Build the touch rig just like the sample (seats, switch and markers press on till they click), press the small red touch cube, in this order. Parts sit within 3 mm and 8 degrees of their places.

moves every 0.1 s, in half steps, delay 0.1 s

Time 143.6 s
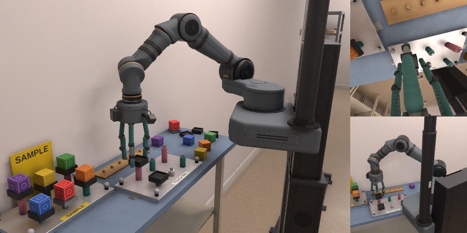C517 R467609500500600499501501600069e509505526

R512444526
R525444554500498500500
R536464577
R544486592501496498500
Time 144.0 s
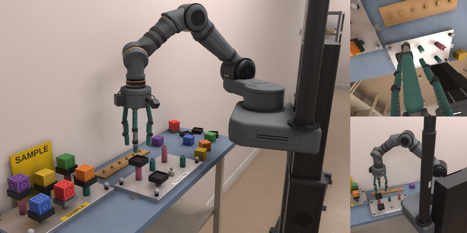C517 R472600510499600499500501600070e517496534

R546498596501496498500
R546500596501496498500
R546502596501496498500
R546500596e546486551
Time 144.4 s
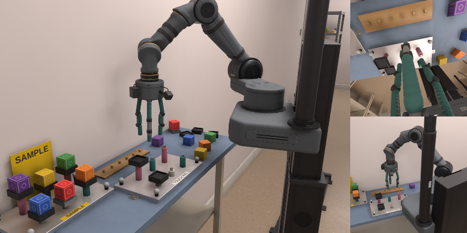C517 R481600532499600500496500600070e527491546

R546500596500496497500e543490551
R546500596e544490550
R544500598501496498500e541488547
R544500598501496498500
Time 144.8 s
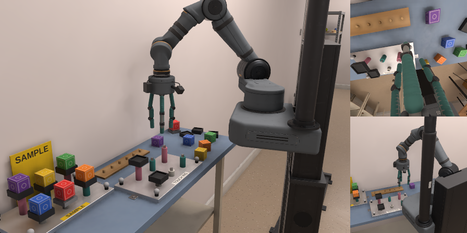C517 R491600553500600499493501600070e537488558

R546502596501496498500
R546500596501496498500
R547500598501496498500
R544500598503496500500
